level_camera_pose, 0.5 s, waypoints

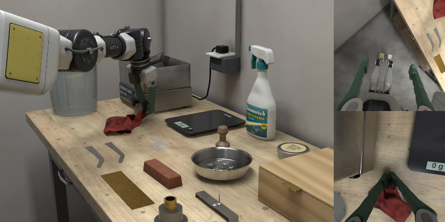R -74 451 1511, 10 97 22, 69 9 -72, 1. L -542 184 1217, 0 100 0, 95 0 -31, 124. Camera 1392, -1 29 96, 100 3 0
R482613628510597522569509428001 L364546554500600500595500469124

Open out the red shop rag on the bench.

R483618627511597522569509428001
